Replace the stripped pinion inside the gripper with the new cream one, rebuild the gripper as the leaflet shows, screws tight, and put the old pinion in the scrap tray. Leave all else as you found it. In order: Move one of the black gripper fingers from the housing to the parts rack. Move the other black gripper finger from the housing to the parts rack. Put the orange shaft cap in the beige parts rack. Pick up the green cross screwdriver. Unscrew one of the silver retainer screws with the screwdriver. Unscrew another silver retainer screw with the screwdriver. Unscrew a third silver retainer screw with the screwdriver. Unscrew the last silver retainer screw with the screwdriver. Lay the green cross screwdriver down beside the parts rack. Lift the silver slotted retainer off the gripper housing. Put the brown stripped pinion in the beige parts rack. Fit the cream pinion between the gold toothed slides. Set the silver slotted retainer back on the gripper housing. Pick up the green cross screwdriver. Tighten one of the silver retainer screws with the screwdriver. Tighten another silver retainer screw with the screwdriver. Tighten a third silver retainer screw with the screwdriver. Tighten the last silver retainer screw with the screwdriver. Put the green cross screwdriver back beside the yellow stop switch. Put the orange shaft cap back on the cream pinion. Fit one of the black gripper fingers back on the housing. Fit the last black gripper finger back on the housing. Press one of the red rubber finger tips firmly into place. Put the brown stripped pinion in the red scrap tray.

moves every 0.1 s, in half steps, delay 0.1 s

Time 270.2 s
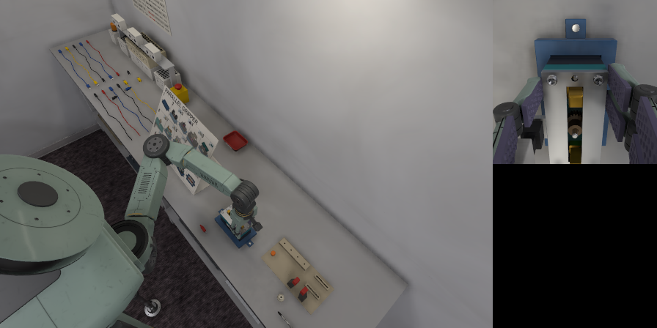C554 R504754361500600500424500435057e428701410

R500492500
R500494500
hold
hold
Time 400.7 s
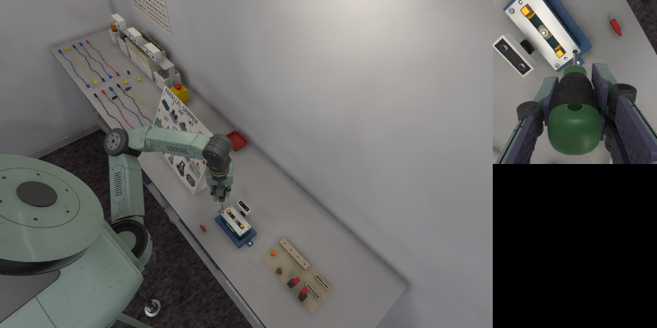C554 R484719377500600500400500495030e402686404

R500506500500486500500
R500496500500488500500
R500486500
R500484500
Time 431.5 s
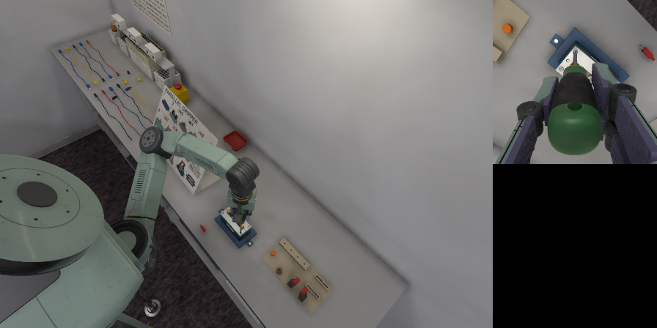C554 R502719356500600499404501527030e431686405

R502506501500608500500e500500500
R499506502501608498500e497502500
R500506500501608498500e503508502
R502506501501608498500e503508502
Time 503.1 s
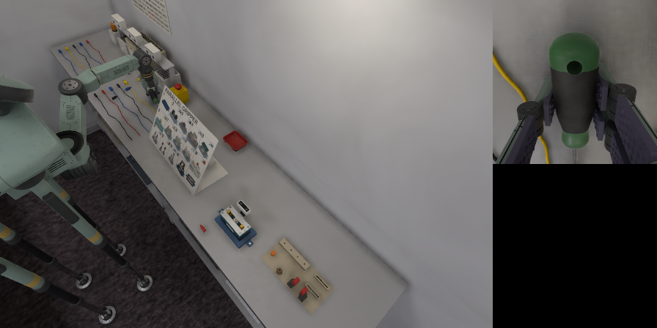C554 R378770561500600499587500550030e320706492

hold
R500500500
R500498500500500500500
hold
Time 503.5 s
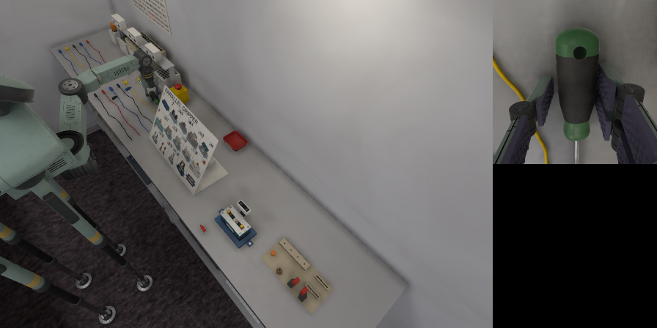C554 R378770561500600500587500549043e320706492

hold
hold
hold
R500476500
R500448500
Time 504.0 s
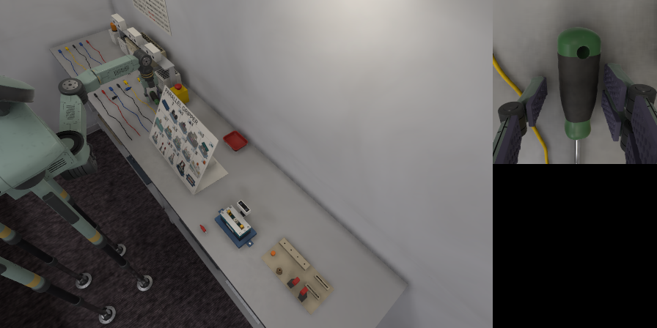C554 R378770561500600500587500549052e320706492

R500418500
R500404500
R500392500
R499392498
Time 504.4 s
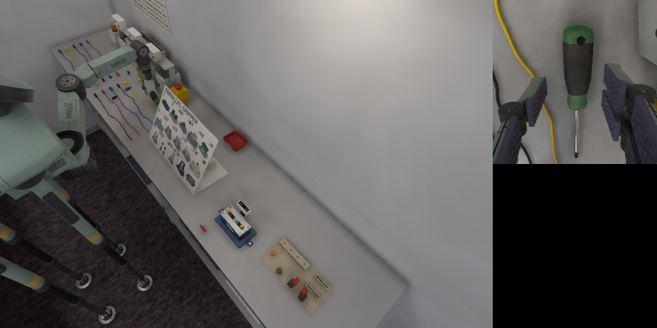C554 R378755561500600500587500550052e321699491

R496392495500504500500
R494400487500508500495
R490416476500514500500
R485436465498518501491e480474483
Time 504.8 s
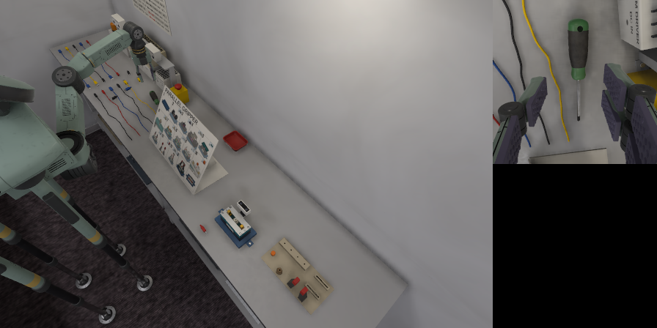C554 R377733560501600500588499547051e324689489

R480454454498526501500e462482478
R477468444500530500495e451486477
R475482445500530500500
R478494450498526501494
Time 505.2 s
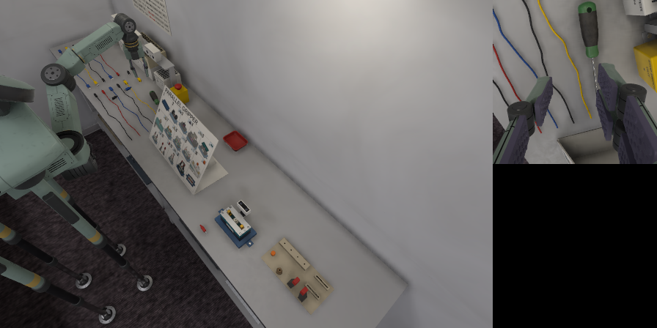C554 R374722551500600500595500531039e316684484

R478500448498528501500
R475502439498534501494
R471502433498536501500
R470502430498538501497
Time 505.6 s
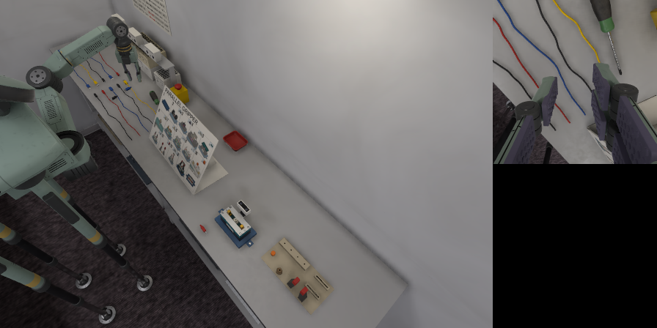C554 R369721540500600500599500510030e306683479

R470500428498540499500
R470500428498540499500
R469500426498540501500
R470502428498538501500
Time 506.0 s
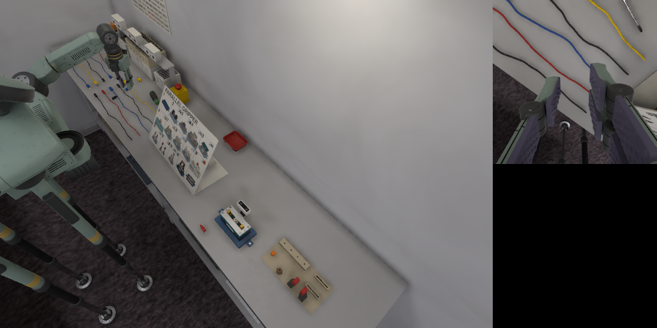C554 R362721525500600500598500482027e294685471

R473502433498536501500
R478502436498538499500e461504460
R487500437498538499500e471488459
R498500438498538501500e478492469
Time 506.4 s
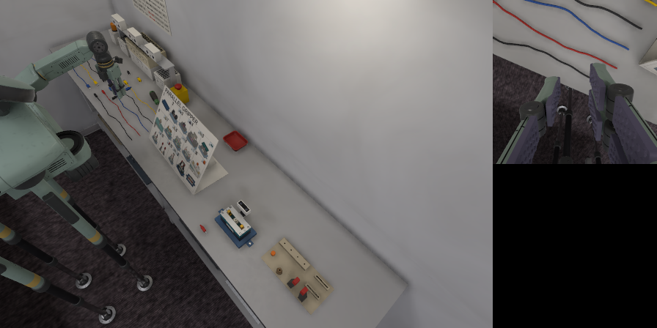C554 R357721510500600501590500456027e284687463

R513500442498538501500
R527500444498538501500
R542500447498540501500
R552500451499540498500
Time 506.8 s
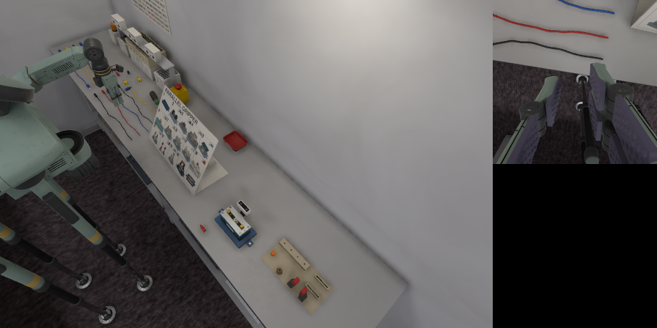C554 R358721498500600500574500433027e281686459

R561502452498540499500
R559500455498538501500
R561500454500538500500
R563500453499540498500
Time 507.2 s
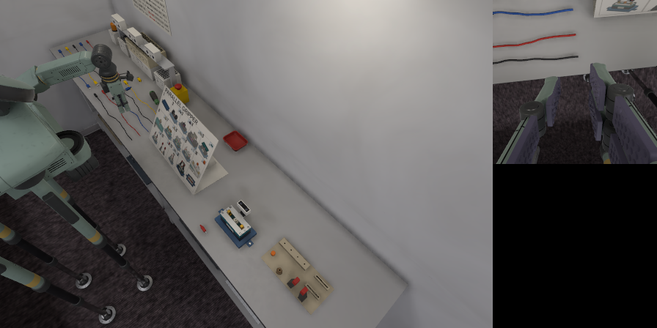C554 R370721488500600500552500415027e287686465

R559500455499538498500
R561500452498538501500
R560500450498540501500
R558500451499540498500
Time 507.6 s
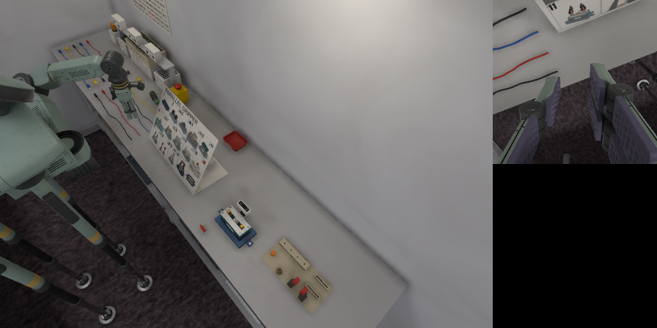C554 R383721478500600500526500403027e296685473

R555500448499538498500
R555500446499538498500
R555500441500540500500
R553500442500538500500
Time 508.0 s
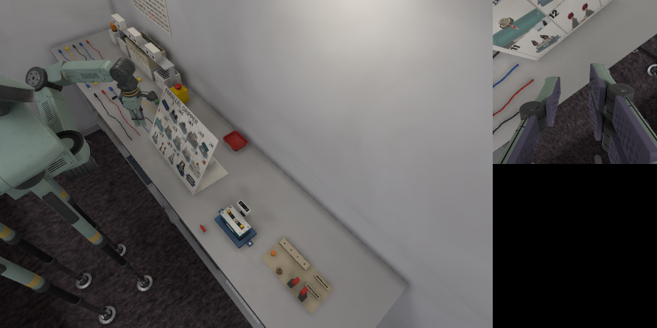C554 R395721466500600500498500400027e309683480

R553500440499538498500e573496528
R552500438498540499500e580504530
R552500438498540501500e585502526
R553500440500540500500
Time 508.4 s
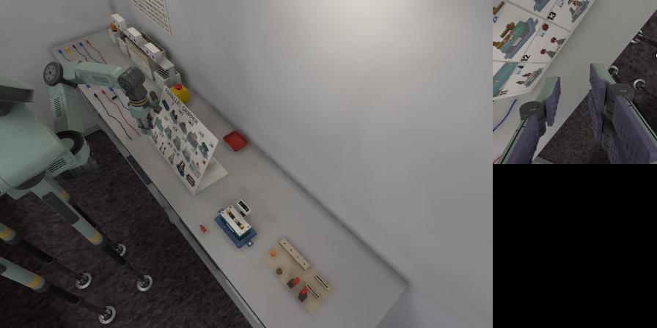C554 R406721454500600500470500405027e324682486

R553500440499540498500
R551500441499538498500
R551500441499538498500
R553500440500538500500
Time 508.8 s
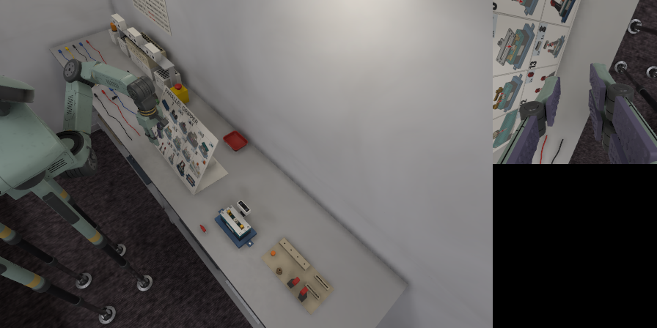C554 R416721441500600500444500417027e342680489

R553500442498538501500
R554500444498540499500
R555500446499540498500
R556500445499538498500
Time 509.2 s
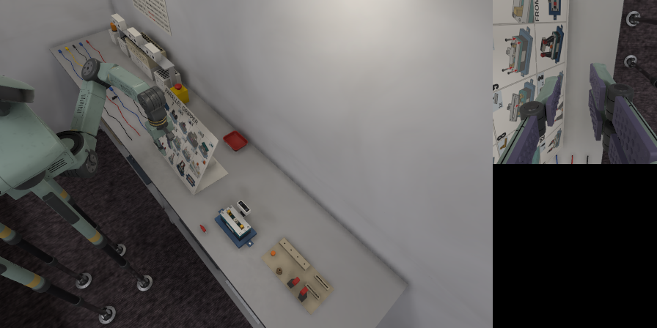C554 R428721429499600500423499436027e361678487

R556500445500538500500
R556500445499540498500
R555500448499540498500
R555500448499538498500
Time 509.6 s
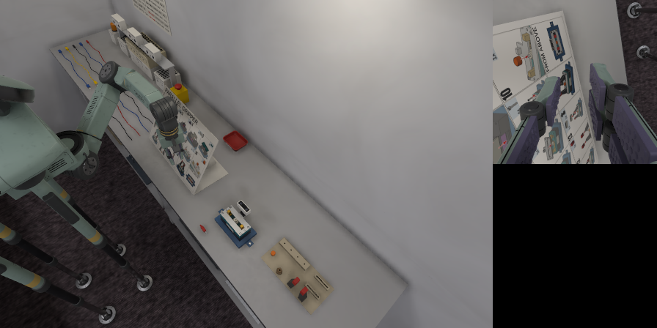C554 R439721417500600500408500461027e379678482

R557500447499538498500
R556502445499540498500
R553506448499538498500
R547508454500532500500
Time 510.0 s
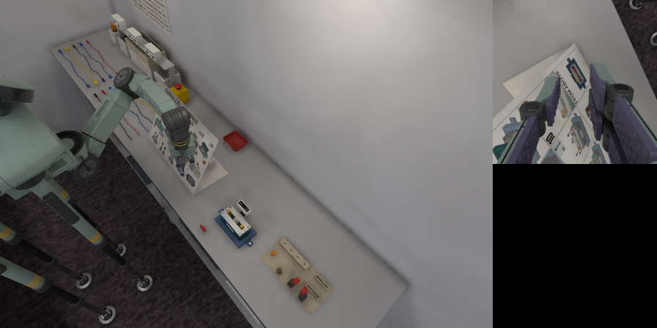C554 R451721406500600500401500488027e395679474

R536510468499524498500
R523514478499516498500
R512520490499508498500
R503524497
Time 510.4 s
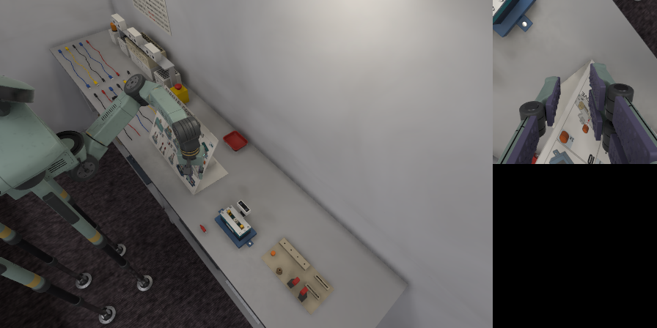C554 R459723398500600500400500507027e404681468

R500516500
R500506500
R500500500
hold
E498501
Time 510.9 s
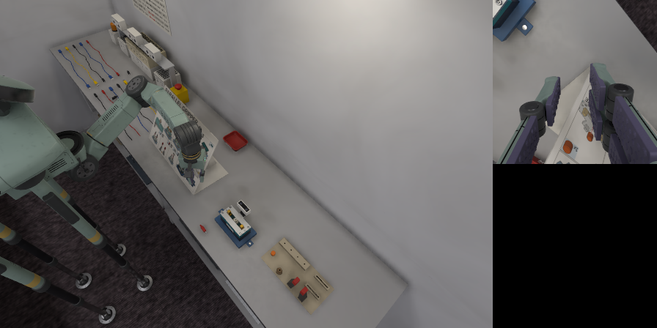C554 R459726398500600500400500508027e405683468

E481502
E452503
E418505
E392506
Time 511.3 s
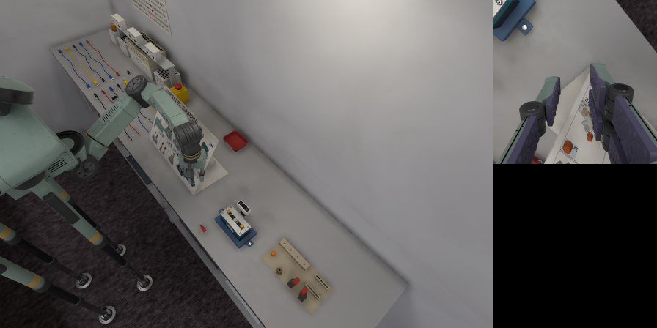C554 R459726398500600500400500508027e405683468

E383507
E394506
E424505
hold
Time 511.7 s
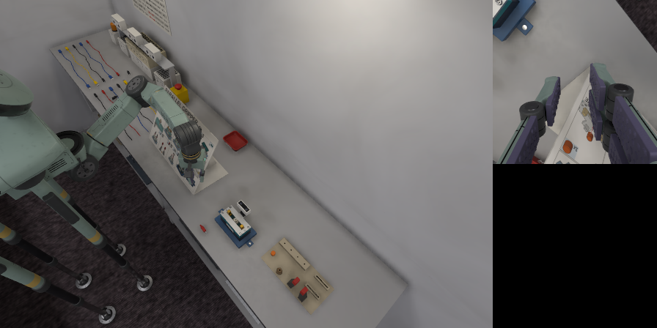C554 R459726398500600500400500508027e405683468

hold
hold
hold
hold
hold
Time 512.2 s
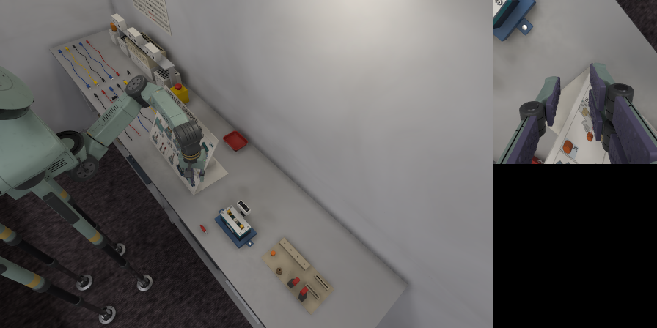C554 R459726398500600500400500508027e405683468

hold
B500498500
B500495500
B499491500
B498486500
B498480500
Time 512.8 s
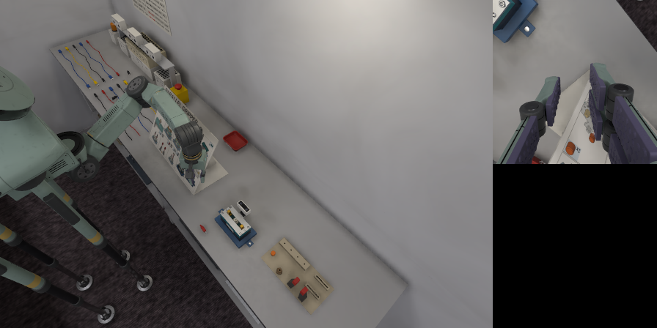C554 R460726397500600500400500508027e406683467

B498475500
B497472500
B497469500
B496465500
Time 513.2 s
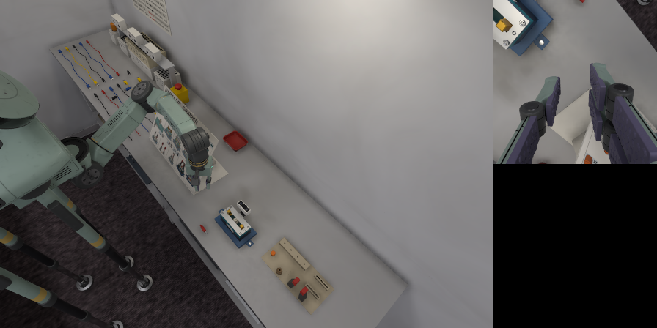C554 R467726389500600500400500508027e412683459

B496462500
B496459500
B496458500
B496457501
